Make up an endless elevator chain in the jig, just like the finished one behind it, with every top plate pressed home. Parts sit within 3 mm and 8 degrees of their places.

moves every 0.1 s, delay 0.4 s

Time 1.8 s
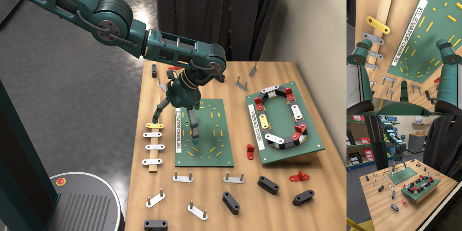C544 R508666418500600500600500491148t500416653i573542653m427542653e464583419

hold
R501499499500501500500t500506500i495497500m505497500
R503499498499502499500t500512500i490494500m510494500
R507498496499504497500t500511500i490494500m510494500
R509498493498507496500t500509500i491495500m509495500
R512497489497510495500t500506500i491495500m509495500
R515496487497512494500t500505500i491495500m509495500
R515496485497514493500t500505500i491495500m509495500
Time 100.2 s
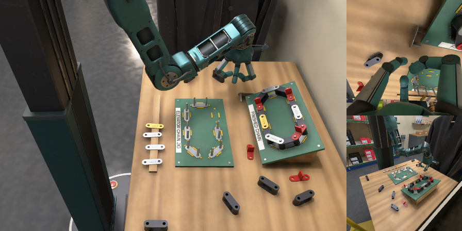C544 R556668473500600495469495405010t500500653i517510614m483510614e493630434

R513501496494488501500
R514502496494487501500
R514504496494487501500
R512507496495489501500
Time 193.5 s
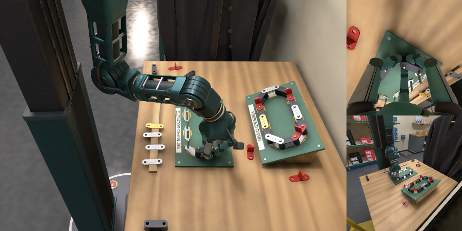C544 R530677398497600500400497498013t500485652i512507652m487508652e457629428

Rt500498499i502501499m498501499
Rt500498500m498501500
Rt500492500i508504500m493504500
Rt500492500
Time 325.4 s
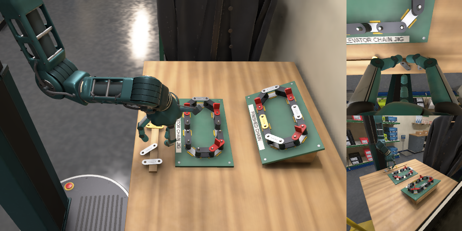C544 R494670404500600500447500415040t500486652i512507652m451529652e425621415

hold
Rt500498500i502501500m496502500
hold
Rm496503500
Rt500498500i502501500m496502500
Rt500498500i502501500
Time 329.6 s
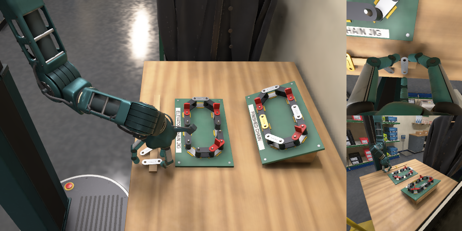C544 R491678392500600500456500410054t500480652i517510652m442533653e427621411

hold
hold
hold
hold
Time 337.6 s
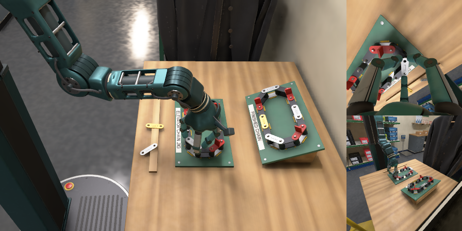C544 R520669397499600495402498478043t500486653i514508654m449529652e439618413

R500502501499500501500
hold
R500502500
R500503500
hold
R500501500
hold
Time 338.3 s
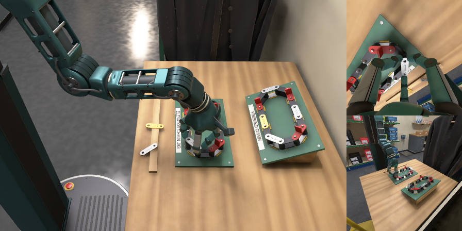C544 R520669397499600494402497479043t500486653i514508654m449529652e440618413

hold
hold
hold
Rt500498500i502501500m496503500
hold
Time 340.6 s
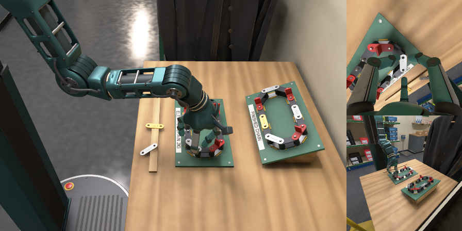C544 R518668398499600494402497478054t500481653i517510653m443533652e439618413

R459500498502492501500
R459501498502492500500
R459501498502492500500
R458501498502492501500
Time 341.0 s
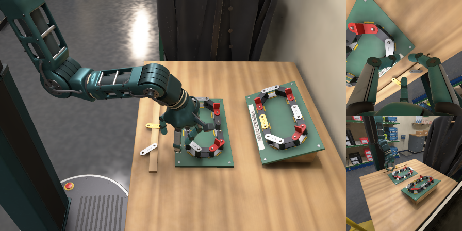C544 R504666398500600495404498471054t500481653i517510653m443533652e428621415

R460502500501493501500
R465502501501494500500
R473503500501496500500
R480506500
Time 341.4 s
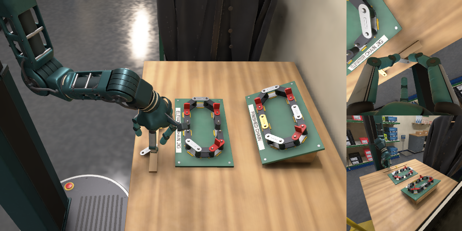C544 R486666397501600498409500460054t500481653i517510653m443533652e414623419

R489510500500499501500
R496513500
R499512500
R500509500
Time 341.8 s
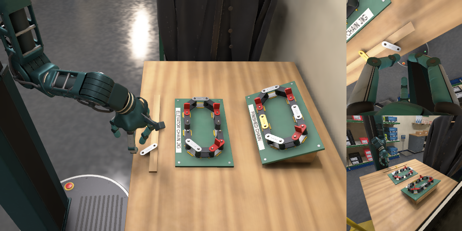C544 R472667398501600500412501453054t500481653i517510653m443533652e404622426

R500507501
R500505501
R499503501
hold
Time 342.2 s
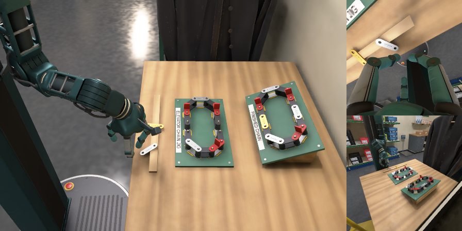C544 R470672398500600500412500452054t500481653i517510653m443533652e401622428

hold
hold
Rt500498499m504497500
Rt500494502
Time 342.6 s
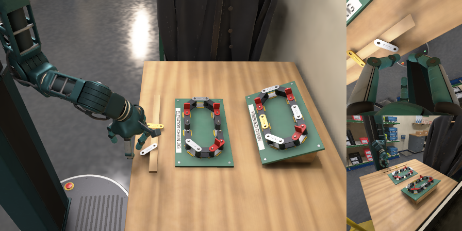C544 R470674398500600500412500452054t500481653i517510653m443533652e401621428

Rt500494502m504497501
Rt500494502m504498501
Rt500494501m504498500
Rt500494501m504497500
Rt500494501m504498500
Rt500494501
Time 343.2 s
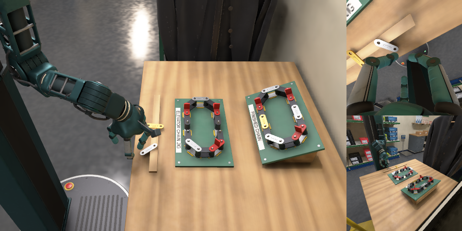C544 R470674398500600500412500452054t500475654i517510653m447531653e401621428

Rt500494501m503498501
Rt500494501
Rt500494501m503498501
Rt500494500m503498500
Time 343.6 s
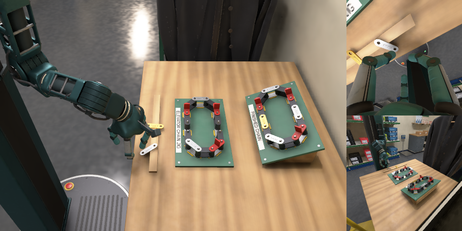C544 R470674398500600500412500452056t500468655i517510653m451528653e401621428

Rt500490500m507496501
Rt500490500
Rt500490499m506496500
Rt500491499m507496500
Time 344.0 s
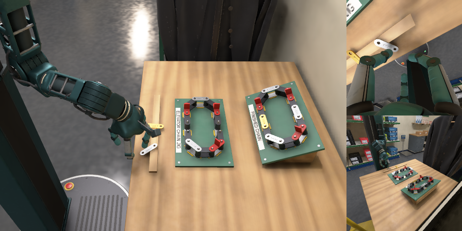C544 R470674398500600500412500452058t500460657i517510653m454526654e401621428

Rt500491499m507496500
Rt500491498m506497500
Rt500492498m506497500
Rt500492498m506497500
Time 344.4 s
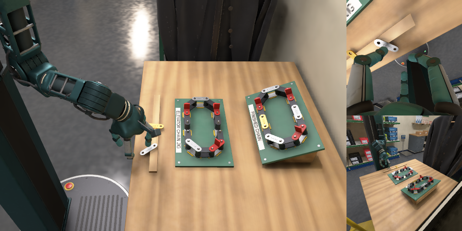C544 R470674398500600500412500452061t500448656i517510653m461522654e401621428

Rt500493498m506497500
Rm506496499
Rm506496499
Rm506496499
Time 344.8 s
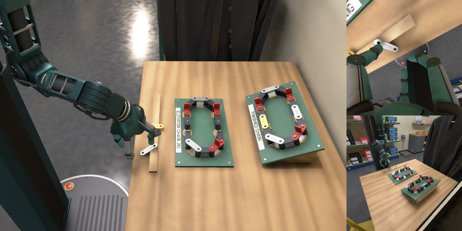C544 R470674398500600500412500452063t500438654i517510653m468519654e401621428

Rm506497499
Rm506497499
hold
hold
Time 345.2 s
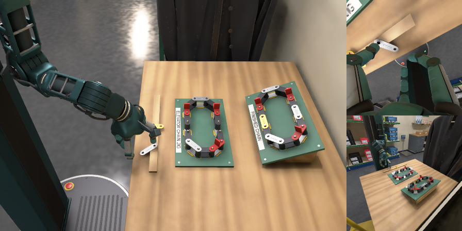C544 R470674398500600500412500452061t500431652i517510653m476514654e401621428

R501501498
R501503497
R500505497
R500505498
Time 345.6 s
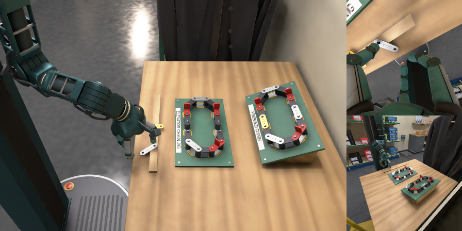C544 R470674398500600500412500452057t500431652i517510653m482511653e401621428

R500505499
R500504500
R499504500
R500503500
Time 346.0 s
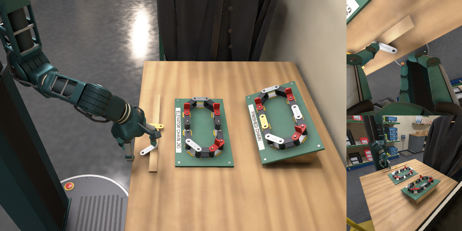C544 R470675397500600500412500452056t500431652i517510653m483510653e402622428

R500502500
R500501500
R500501500
hold
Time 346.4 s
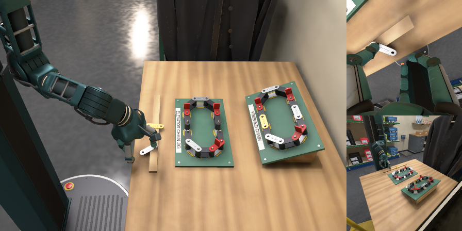C544 R470677397500600500412500452056t500431652i517510653m483510653e402622428

hold
hold
hold
hold
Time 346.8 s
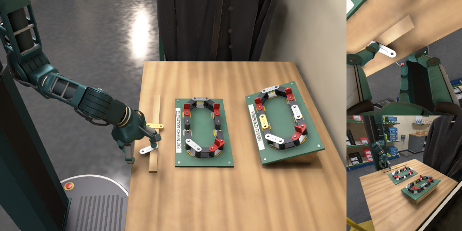C544 R470678397500600500412500452056t500431652i517510653m483510653e402622428

hold
R501501500
R502501501
R503500501t500499500
R503500502t500498501
R503500502
R503500502
R504500502t500500499
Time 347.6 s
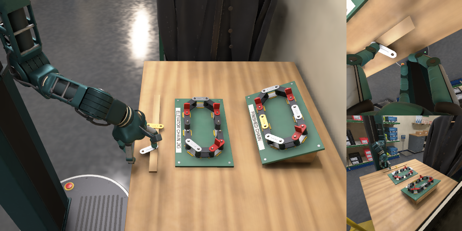C544 R471678397500600500412500452056t500431652i517510653m483510653e402622428

R504500502t500499499
R504501501t500499499
R503501501
hold
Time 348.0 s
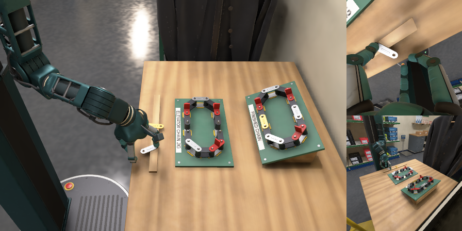C544 R472678398500600500412500452057t500430653i517510653m483510653e402622427

hold
hold
R500500500t500499501
Rt500500501
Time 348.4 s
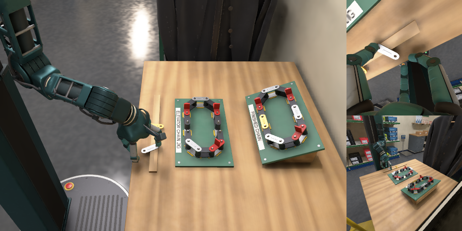C544 R473678398500600500412500452057t500429652i517510653m483510653e403622426

Rt500500501
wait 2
Rt500500499
R501500500
R501499501t500499498
R501498501
Rt500501500
R500499500
R500498500t500502501
R501498500
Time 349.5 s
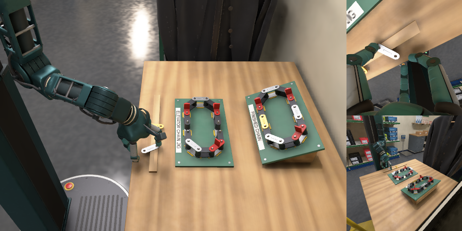C544 R474678398500600500412500452057t500429652i517510653m483510653e403622426

hold
hold
hold
hold
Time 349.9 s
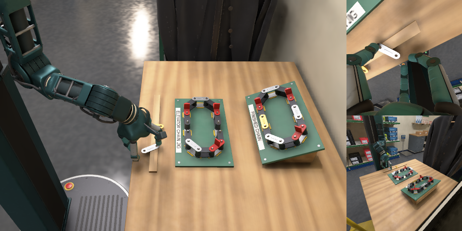C544 R474677399500600500412500452057t500430652i517510653m483510653e403622426

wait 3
R501499501
R503499503
R505499504500501500500
R506499505
R507500505501501501500
R506501504
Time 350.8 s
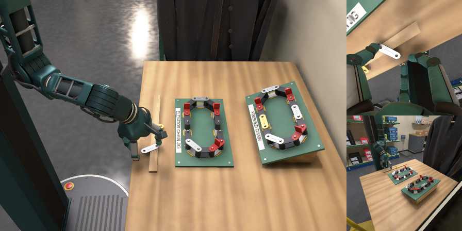C544 R474677399500600500412500452056t500431652i517510653m483510653e403622426

R505501503
R503501501
R502500501
hold
